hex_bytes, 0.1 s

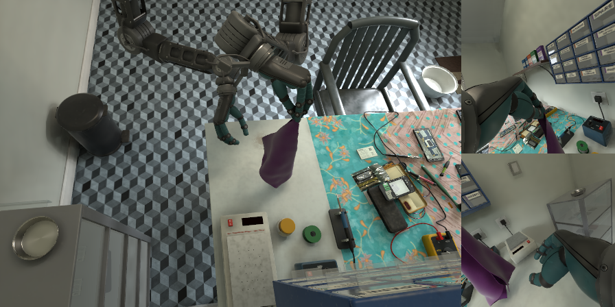R 80 723 382, 60 54 -59, -69 -1 -72, 31, tips 15 24 124, 21 70 125, 4 70 125, -12 71 122. L 185 488 317, 36 77 -53, -80 55 25, 0, tips 14 -44 125, 22 -50 126, 2 -48 126, -12 -47 121. Base. Camera 859, 6 91 40, 100 -7 0

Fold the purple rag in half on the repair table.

800800800800800800AD1800800800800800800800800800800800800800800800800800800FE9800800800800800800800800800800800800800800800
